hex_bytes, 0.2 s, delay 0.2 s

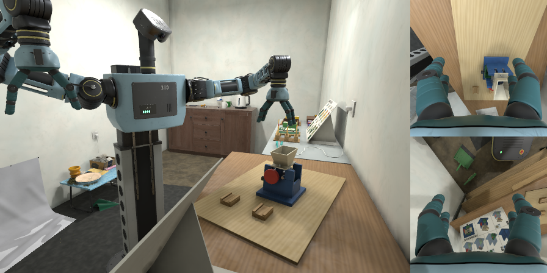R -381 60 556, 0 100 0, 79 0 61, 112, tips 19 -66 131, 19 66 131, -19 66 131, -19 -66 131. L 290 165 945, 0 100 0, 78 -1 -63, 112, tips 18 66 131, 19 -66 131, -19 -67 131, -19 66 131. Base. Camera 416, 0 24 97, 100 0 0

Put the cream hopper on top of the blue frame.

8008008008008008000008008008008008008008008008008008008008047FD801800800800000800800800800800800800800800800800800800800800
